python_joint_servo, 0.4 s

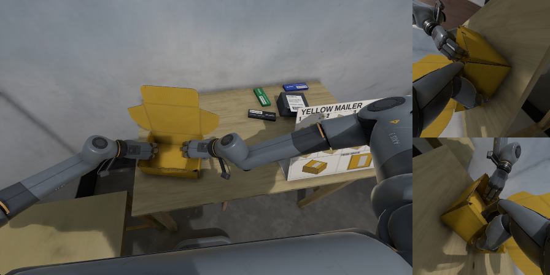R joints 63 54 -107 109 -16 -20 63, 473 -3 51, 39 4 -92, 20 97 13, 43, tips 17 18 123, 26 78 124, 6 78 124, -15 75 121. L joints 19 63 -52 88 -59 31 51, 522 196 29, 57 -10 -82, 18 98 0, 3, tips 15 -32 124, 24 -51 123, 6 -52 123, -13 -53 121. Torso joints 698. Base. Head -6 54. Camera 122 -7 663, 58 -6 -81, -10 -99 0
right.servo_j([1.102, 0.945, -1.869, 1.907, -0.284, -0.344, 1.101])
right.gripper.move(0.043)
right.move_thumb(0.017, 0.018, 0.123)
right.move_index(0.026, 0.078, 0.124)
right.move_middle(0.006, 0.078, 0.124)
right.move_ring(-0.015, 0.075, 0.121)
left.servo_j([0.337, 1.106, -0.902, 1.544, -1.030, 0.545, 0.898])
left.gripper.move(0.003)
left.move_thumb(0.015, -0.032, 0.124)
left.move_index(0.024, -0.051, 0.123)
left.move_middle(0.006, -0.052, 0.123)
left.move_ring(-0.013, -0.053, 0.121)
torso.move(0.698)
base.move(0.000, 0.000, 0.000)
head.move(-0.100, 0.949)

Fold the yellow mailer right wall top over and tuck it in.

right.servo_j([1.107, 0.885, -1.934, 1.941, -0.352, -0.634, 1.025])
right.gripper.move(0.024)
right.move_thumb(0.017, 0.031, 0.121)
right.move_index(0.026, 0.068, 0.123)
right.move_middle(0.006, 0.071, 0.123)
right.move_ring(-0.015, 0.070, 0.121)
left.servo_j([0.338, 1.099, -0.904, 1.534, -1.028, 0.549, 0.893])
left.gripper.move(0.000)
left.move_thumb(0.023, -0.070, 0.106)
left.move_index(0.023, -0.033, 0.113)
left.move_middle(0.006, -0.045, 0.119)
left.move_ring(-0.013, -0.048, 0.118)
